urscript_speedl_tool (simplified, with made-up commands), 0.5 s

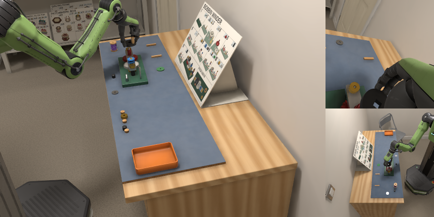R -189 648 1531, 0 100 0, 57 0 82, 51, tips 16 13 124, 25 79 126, 6 79 125, -10 42 56. Base. Camera 780, -4 55 83, 100 6 0

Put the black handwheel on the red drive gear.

speedl(in_tool([0.022, 0.007, 0.011, 0.00, 0.02, -0.05]), a=5)
rq_move(160)
set_thumb([0.000, 0.000, 0.000])
set_index([0.000, 0.000, 0.000])
set_middle([0.000, 0.000, 0.000])
set_ring([0.000, 0.000, 0.000])
set_base([0.000, 0.000, -0.003])
